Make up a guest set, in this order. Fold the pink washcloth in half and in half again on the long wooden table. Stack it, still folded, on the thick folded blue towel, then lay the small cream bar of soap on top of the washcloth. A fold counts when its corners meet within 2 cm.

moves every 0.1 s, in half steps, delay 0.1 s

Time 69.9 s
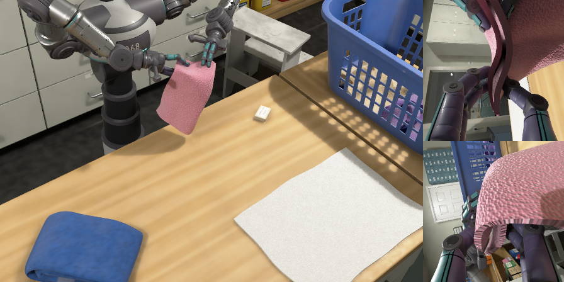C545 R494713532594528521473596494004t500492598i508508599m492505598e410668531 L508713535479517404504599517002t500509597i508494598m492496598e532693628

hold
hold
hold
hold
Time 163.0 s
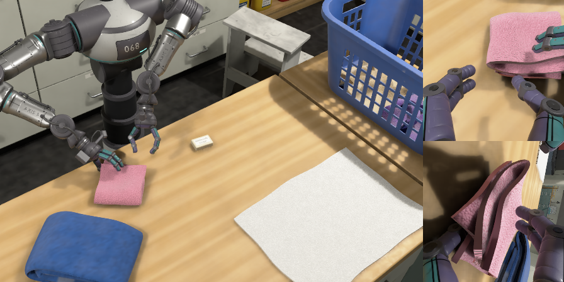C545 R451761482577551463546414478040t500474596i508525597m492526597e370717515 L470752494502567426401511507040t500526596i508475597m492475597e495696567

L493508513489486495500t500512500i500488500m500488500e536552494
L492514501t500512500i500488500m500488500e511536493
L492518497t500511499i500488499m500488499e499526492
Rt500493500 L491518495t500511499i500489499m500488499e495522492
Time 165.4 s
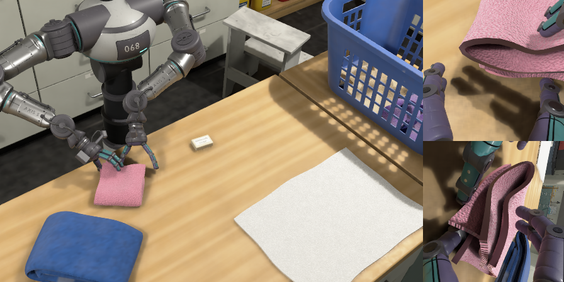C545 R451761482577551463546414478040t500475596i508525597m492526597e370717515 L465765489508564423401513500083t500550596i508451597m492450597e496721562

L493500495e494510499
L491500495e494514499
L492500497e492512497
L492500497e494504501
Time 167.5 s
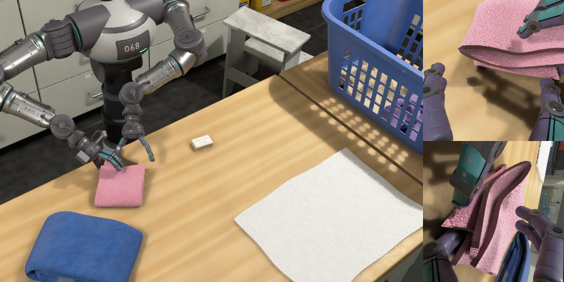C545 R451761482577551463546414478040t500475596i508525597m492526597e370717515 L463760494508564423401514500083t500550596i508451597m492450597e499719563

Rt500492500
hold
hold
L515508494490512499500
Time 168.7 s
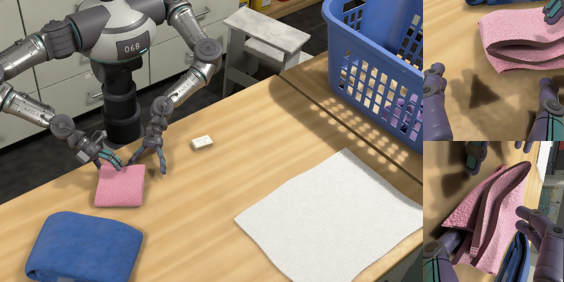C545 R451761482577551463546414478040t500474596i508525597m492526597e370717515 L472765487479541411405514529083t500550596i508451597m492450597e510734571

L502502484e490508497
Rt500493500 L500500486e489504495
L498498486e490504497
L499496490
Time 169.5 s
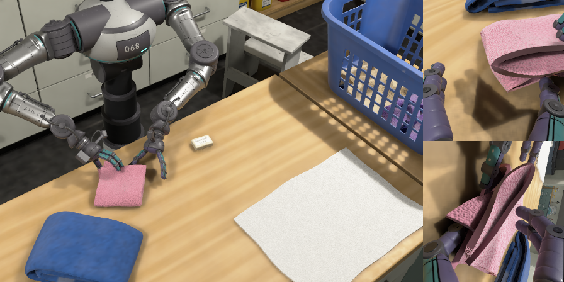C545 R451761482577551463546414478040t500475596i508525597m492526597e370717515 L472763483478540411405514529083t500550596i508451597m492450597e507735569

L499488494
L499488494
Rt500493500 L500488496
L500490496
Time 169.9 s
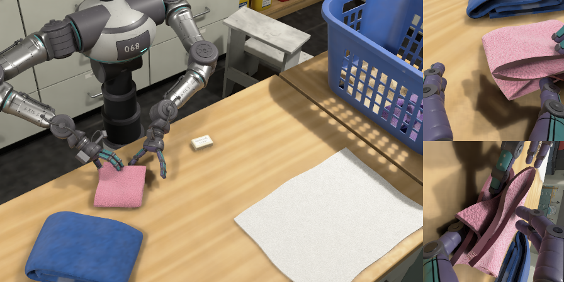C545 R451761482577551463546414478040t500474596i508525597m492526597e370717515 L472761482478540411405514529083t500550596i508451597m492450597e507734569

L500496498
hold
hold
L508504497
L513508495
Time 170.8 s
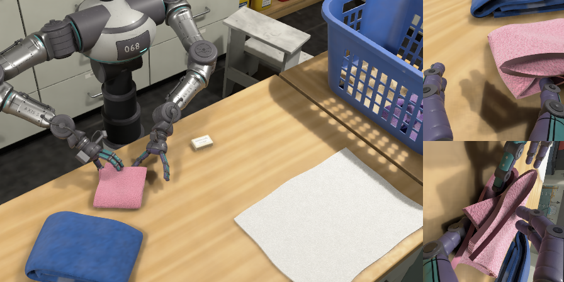C545 R451761482577551463546414478040t500474596i508525597m492526597e370717515 L474763481478540411405514529083t500550596i508451597m492450597e506734569

L500512498
L500510498
L502508498
hold
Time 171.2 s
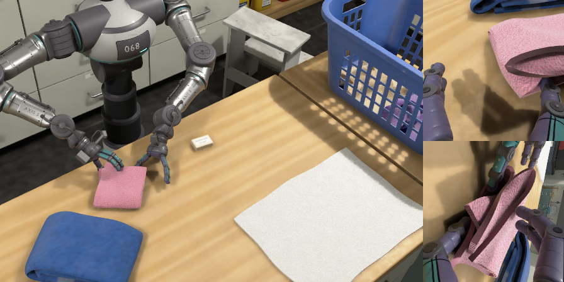C545 R451761482577551463546414478040t500474596i508525597m492526597e370717515 L474764481478540411405514530083t500550596i508451597m492450597e505735569

hold
R498502502502484504500 L500504500
R501504508503470506500
R498500504502466502500
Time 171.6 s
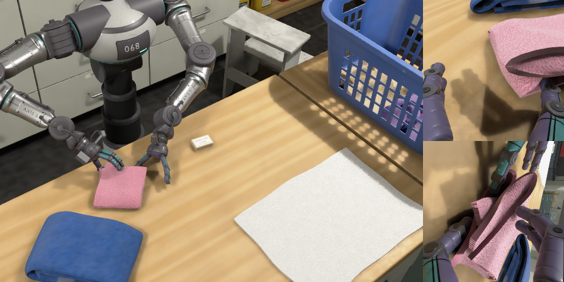C545 R452762484581554475551416483039t500475596i508525597m492526597e372712514 L474764481478540411405513530083t500550596i508451597m492450597e505735569

R494500501500466502500t500492500e563414483
R492498497500466500500
R492498499500464498500t500492500
R494500503501462494500
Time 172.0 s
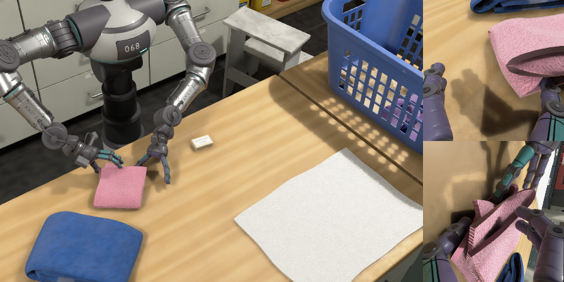C545 R450761484585553496553415497042t500473596i508525597m492526597e385698511 L474764481478540411405513530083t500550596i508451597m492450597e505735569

R494502505501462492500 Lt500499501
R495502507499462490500t500495501
R497502506499464488500
R498502504501474490500 L498500500
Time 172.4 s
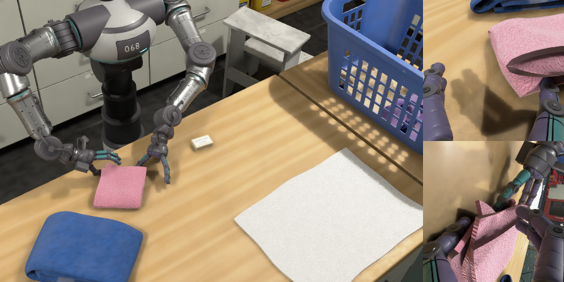C545 R450761485587547516546412509042t500473596i508525597m492526597e391699508 L474764481478540411405513530083t500550596i508451597m492450597e505735569

R498504502502488496500 L496496500
Rt500495500 L496492502
L495492507
L493494509t500501499
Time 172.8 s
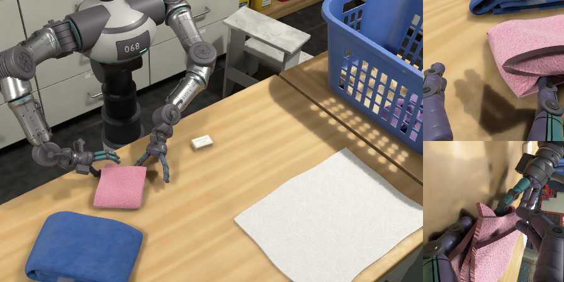C545 R449761486587545521544411511040t500474596i508525597m492526597e392700508 L473763482478540411405514530083t500549597i508451597m492450597e506735569

L493494511
L493496513
L493498513
L494500515
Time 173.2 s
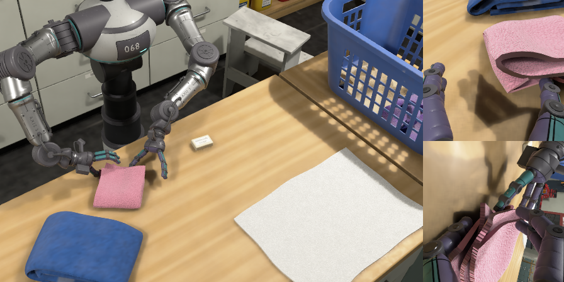C545 R449761486587545521544411511040t500474596i508525597m492526597e392700508 L472762484478540411405514529083t500550596i508451597m492450597e508736570

L496500517
L500502518
L502504518
L502502514
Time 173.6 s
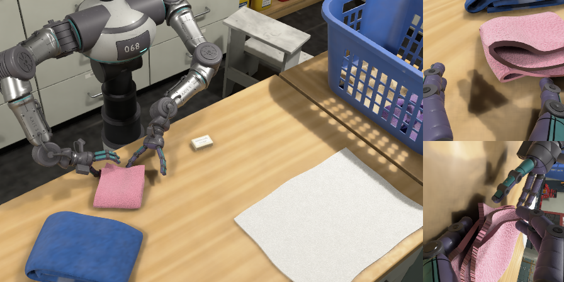C545 R449761486587545521544411511040t500474596i508525597m492526597e392700508 L472763488478540411405514529083t500550596i508451597m492450597e510738572

L501500506
hold
hold
R500502500500502500500 L488494503
R500502498500506500500 L477488507
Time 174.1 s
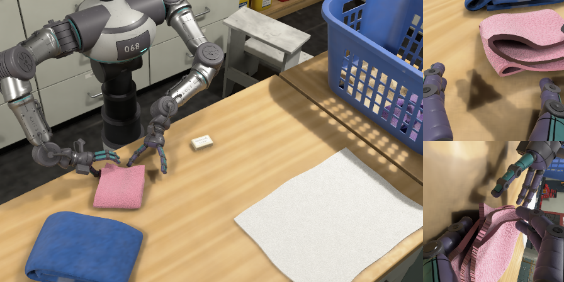C545 R449761486587545521544411510040t500474596i508525597m492526597e392700508 L471763489478540411405514529083t500550596i508451597m492450597e510738573

R500500498500508500500 L472488503
R500500496500508500500 L475490497
R500502496500508500500 L479494490
R500502496500508500500 L484498486
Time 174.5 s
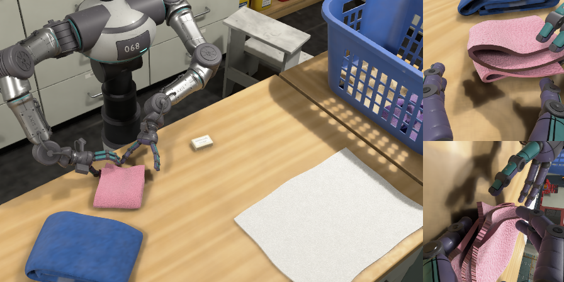C545 R449761485588545516545411508041t500474596i508525597m492526597e390700508 L466761488478540411405514529083t500550596i508451597m492450597e508738571

R500502496500508500500 L488502485
R500502496500506500500 L493504487
R500502496500506500500 L497508492
R500500496500508500500e488502503 L500512496
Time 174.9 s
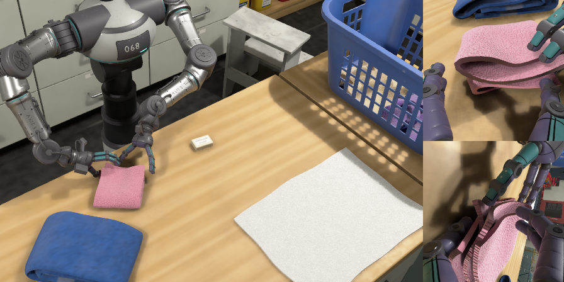C545 R449761484588545512545411506040t500474596i508525597m492526597e389700509 L464761486478540411405514529083t500550596i508451597m492450597e504738569

R500500496500508500500e486504503 L500512498
R500502496500508500500 L500512498
R500502496500508500500 L500510498
R500502496500508500500 L500510498
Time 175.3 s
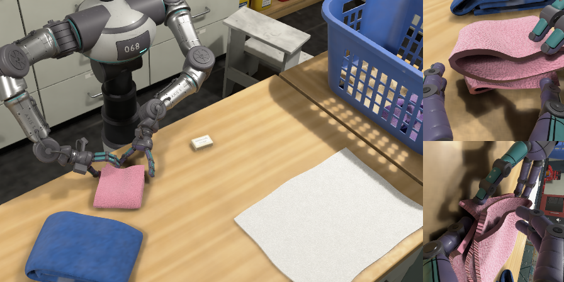C545 R449761483589546506545411503041t500474596i508525597m492526597e387700509 L464764485478540411405514529083t500550596i508451597m492450597e503739569

hold
hold
Rt500495500
hold
Rt500495501
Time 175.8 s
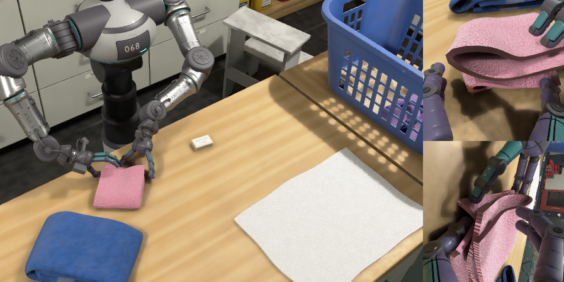C545 R449761483589546505546411501040t500474596i508525597m492526597e387700509 L464764485478540411405513530083t500550596i508451597m492450597e503740569

R506502497
R514502498
R520502502
R523502504t500495500
R520502502 Lt500501500
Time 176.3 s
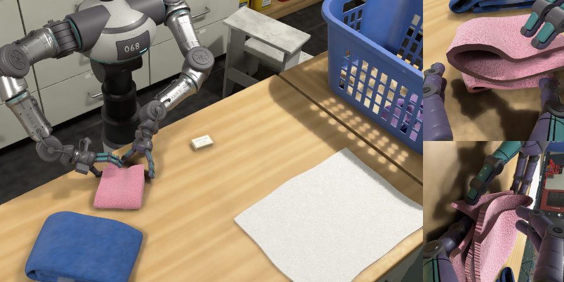C545 R453761483589546504546411502040t500474596i508525597m492526597e389700509 L464764485478540411405513530083t500549596i508451597m492450597e503740569

R518502502
R514502500
R510502501
Lt500501500
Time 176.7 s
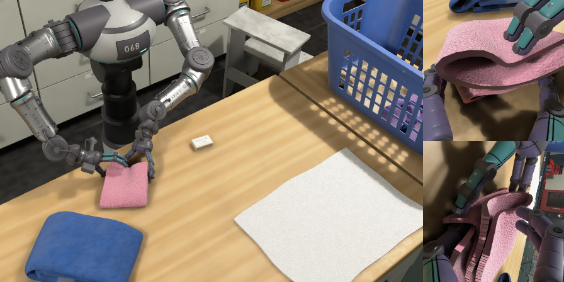C545 R455761483589546504546411502040t500474596i508525597m492526597e390700508 L464765485478540411405514530083t500550596i508451597m492450597e503740569

Lt500501500
hold
hold
R502500498504506500500
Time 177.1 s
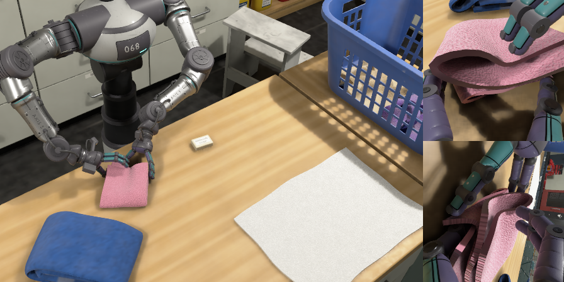C545 R455761483589546504546411502040t500474596i508525597m492526597e390701508 L464765485478540411405514529083t500551596i508451597m492450597e503740569

R501500494508514499500
R499500492510520499500
R499500490512524499500 Lt500500499
R499502490514526498500
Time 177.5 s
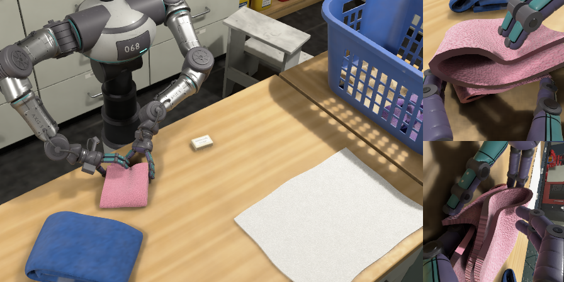C545 R455761482589545497545411492041t500474596i508525597m492526597e388701509 L464765485478540411405514529083t500551596i508451597m492450597e503740569

R497502490514526497500 Lt500499499
R497500490514526497500e472518505
R497500488512524497500 Lt500500501
R497500492510520497500t500496500 Lt500500501
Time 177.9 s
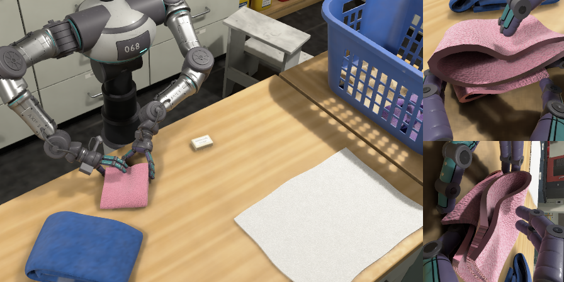C545 R455761480588545485540412475041t500473596i508525597m492526597e384704509 L464765485478540411405514529083t500550595i508451597m492450597e503740569

R497500494508514499500
hold
Rt500497500
hold
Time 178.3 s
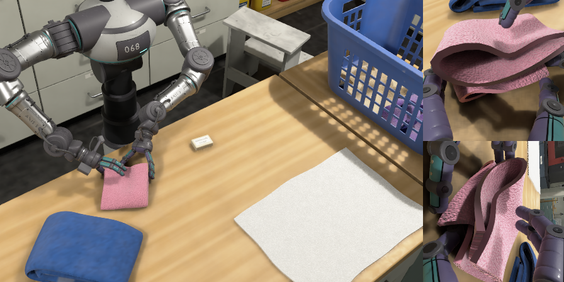C545 R455761479587545480537413467041t500473596i508525597m492526597e382705510 L464765485478540411405514529083t500550596i508451597m492450597e503740569

hold
R498500500500500498500 L508498521t500498500i500502500m500502500
R500498500500500496500t500498500 L516496540t500494500i500505500m500506500
L515490547t500492500i500508500m500509500e538518532
R500496500498500498500 L507486542500502498500t500490500i500510500m500510500e527522529
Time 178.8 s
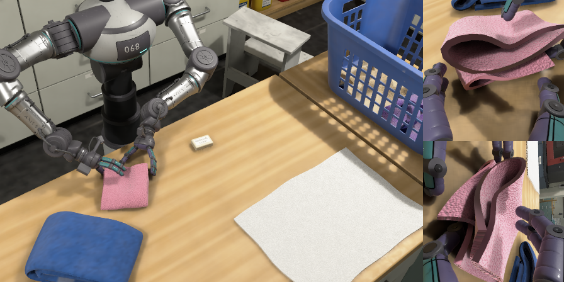C545 R455761479588543480536412468042t500473596i508525597m492526597e382705510 L466764490478540411405514529079t500546597i508455597m492455597e509742574

R498496500498500496500 L499478532497508486500t500490500i500511500m500510500e522506520
R498496500t500501500 L494472523493516477500i500511500m500510500e521482506
R500496500500500498500t500502500 L494472515491520471500t500494500i500511500m500511500e518468498
R500496502500500498500 L495474511491520471500t500495500i500511500m500511500e516466496
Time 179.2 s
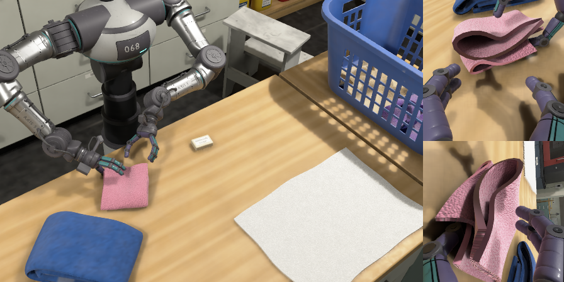C545 R454760479589542480534412468043t500472596i508525597m492526597e381706510 L466759496476540412410526536056t500535597i508468597m492467597e513740576

R500496502500500496500 L497476508491520471500t500494499i500511499m500511499e516462496
R500496500498498496500t500501500 L497478506489520471500t500493499i500505499m500505499
R500496500 L497482506489520469500t500492500i500505500m500505500
R498496500500500498500 L497484506489518469500t500492500
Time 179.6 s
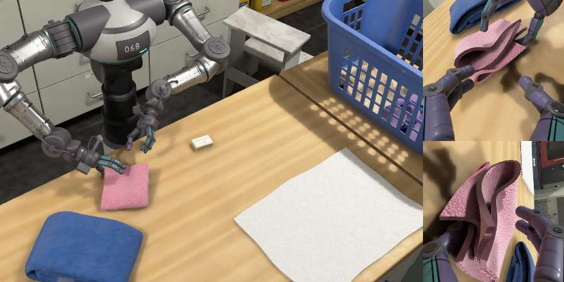C545 R454759479590540480533410470041t500473596i508525597m492526597e380706510 L465754498471539412427550546037t500527596i508479596m492478596e516732575

R498496502500500496500 L496486504489518471500t500498500
L496488504489520471500t500491498i500508498m500508498
R500496500500500498500 L498492504489520471500t500497500i500501500m500501500
R500496500500500498500 L496496504487520471500t500493499i500504499m500504499
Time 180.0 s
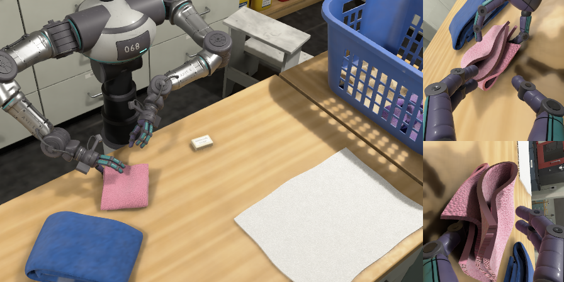C545 R454759479590538480531410470041t500473596i508525597m492526597e380707511 L464752499468538413444566550025t500520596i508484596m492483596e517726575

R500496500498500496500 L494498505487518471500t500501501i500497501m500497501
L494500503487518471500e500498500
R498496502500498498500 L492500501485520471500
R498496502500498498500 L492502499485518471500e496504496
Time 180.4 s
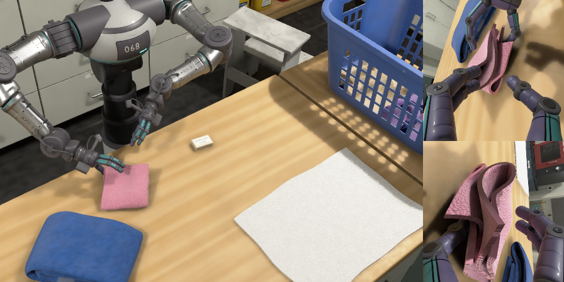C545 R454758479591536480529409471041t500473596i508525597m492526597e379707511 L463752500464537414467581549026t500519596i508482597m492482597e517725574

R500496500500500496500 L490500497485518471500i500499500e493506495
R500496500500500496500 L490502497485518471500e496508498
L490502497485518471500e496506498
R500496500498500498500 L487502495485518471500e494506497
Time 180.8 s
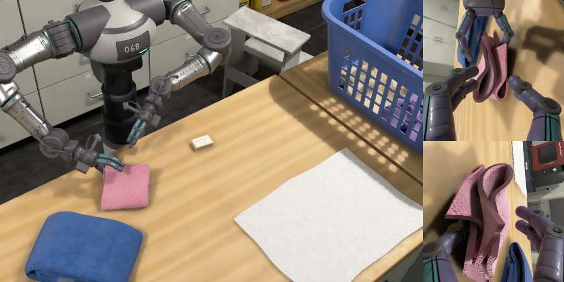C545 R454757479592534480527408471041t500473596i508525597m492526597e379707511 L461752499461536415492590542027t500520596i508481597m492481597e516726574

R498496500498500496500 L487504493483518472500e491504493
R498496502 L487504495483516474500e491502493
L494502497490510483500e493502495
hold
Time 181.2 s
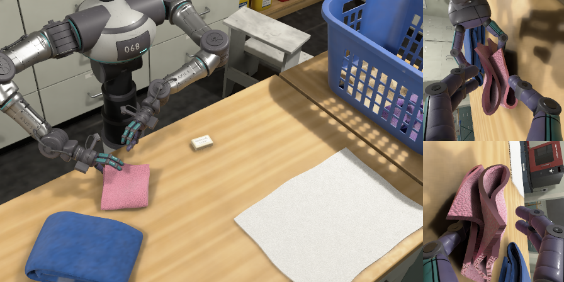C545 R454757479593532480526408472041t500473596i508525597m492526597e378708511 L458753498457534416514594531027t500520596i508481597m492481597e515727573

hold
hold
R500500500499500492500 L498502496502498502500t500496500i500504500m500504500
R498500500496498484500 L495506492503496506500t500497499i500502499m500502499e492516497
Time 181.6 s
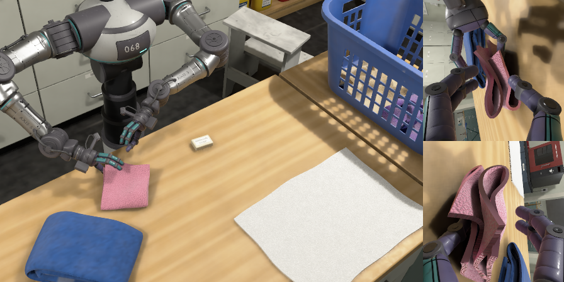C545 R454757479593531480525407472041t500473596i508525597m492526597e378708511 L458753498457534416515594531027t500520596i508481597m492481597e514727572

R496500498494494483500 L495508492503494508500t500490497i500507498m500507498e490526497
R496498498494488483500 L495506492503494508500t500497500i500502500m500503500e492524501
R498498498497480488500 L497506492503494506500t500497499i500502500m500502500e490522499
R500498496499474494500 L495508492503494506500t500491497i500507498m500507498e490520499
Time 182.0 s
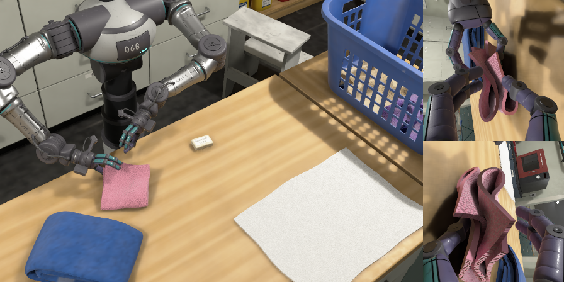C545 R453756479597519485515404477041t500473596i508525597m492526597e380710510 L457755496459534416509594533016t500513595i508486596m492486596e512732572

R502496496500472498500 L495506492503496508500t500501500i500499500m500499500e490516497
R502496496500472504500 L495506492503496506500t500504502i500499501m500499501e490518499
R504496498501472510500 L495506492503496506500
R506496497500472516500 L495506492503496506500t500503501
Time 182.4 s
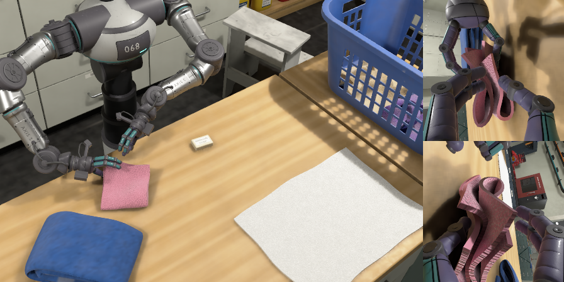C545 R454756478598519505520404480041t500473596i508525597m492526597e388708507 L456756494460534415504593535015t500513595i508486596m492487596e510736572

R506496497498478520500 L495504492503496506500
R506496499498484522500 L497504494503496506500
R506496499496490523500 L497504494503496506500
R506496499496494521500 L495504494501496506500
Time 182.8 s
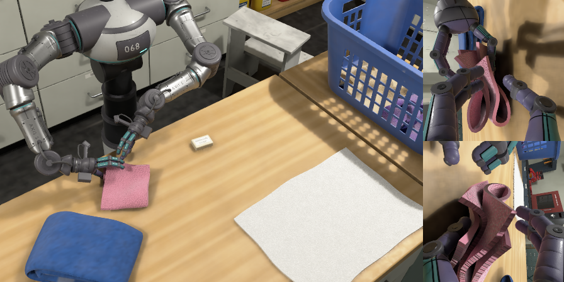C545 R455755478592534519537408485041t500473596i508525597m492526597e395703506 L455757493461534414499593537017t500515596i508486597m492486597e508737571

R504498500497496512500 L498504496
hold
R500500500500500502500
hold
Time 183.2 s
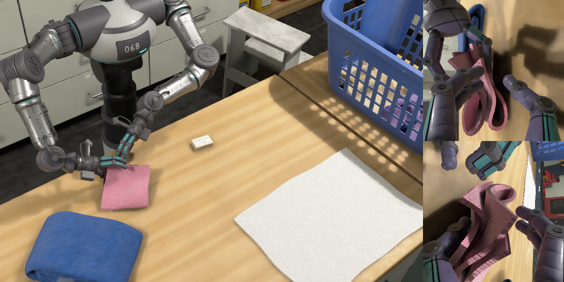C545 R455755478589541521545411487041t500473596i508525597m492526597e397701506 L455758492462533414496593537017t500515596i508486597m492486597e507738571

hold
L495498489495494509500e482530504
L491496475490490517500e457568511
L493498473490490517500e447570512
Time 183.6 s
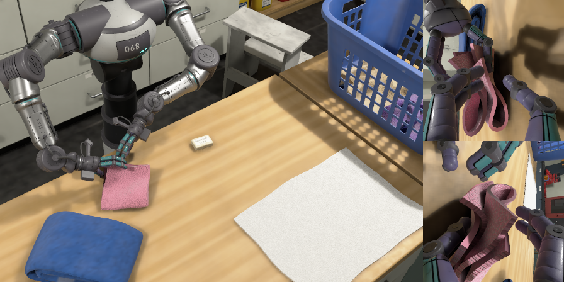C545 R455755478588542521545411487041t500473596i508525597m492526597e397701506 L454757489463528411489593534017t500515596i508486597m492486597e503745572

L495502476493492513500e451548507
L496502480495494509500e460526502
L496502482e470514499
L497500490498498502500e484506498
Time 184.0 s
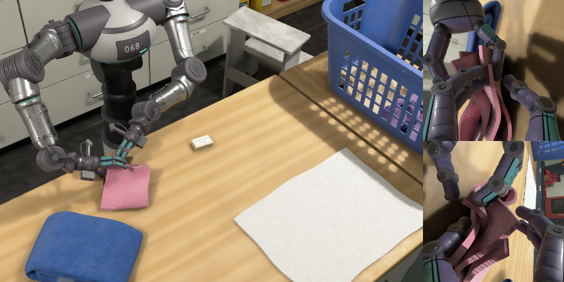C545 R455755478588542521545411487041t500473596i508525597m492526597e397701506 L453758485465522409482594530017t500515596i508486597m492486597e494752572

hold
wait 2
L500500500
Lt500497500i500503500m500503500
Lt500495500i500505500m500505500
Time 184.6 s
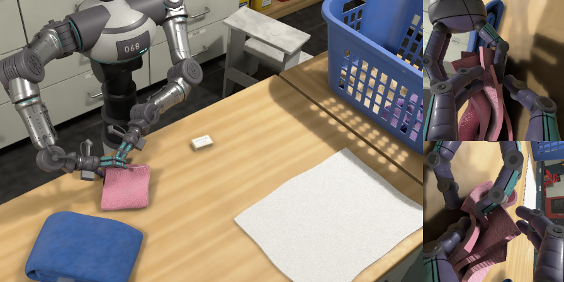C545 R455755478588542521545411487041t500473596i508525597m492526597e397701506 L453758484465522409481594529016t500514596i508487597m492487597e494752572

Lt500495500i500505500m500505500
Lt500495500i500505500m500505500
Lt500495500i500505500m500505500
Lt500495500i500505500m500506500
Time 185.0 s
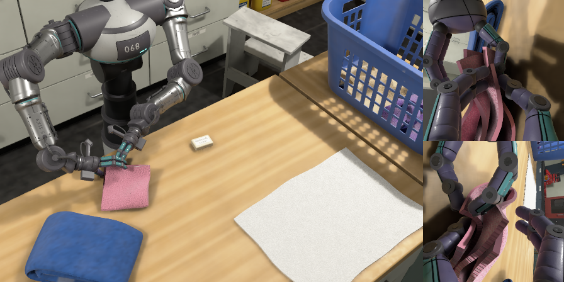C545 R455755478588542521545411487041t500473596i508525597m492526597e397701506 L453758484465522409481594529005t500508596i508492597m492492597e494752572

Rt500501500 Lt500495500i500506500m500506500
Lt500494499i500506499m500507499
Lt500493499i500507499m500509498
Rt500502500 Lt500497499i500508499m500510498
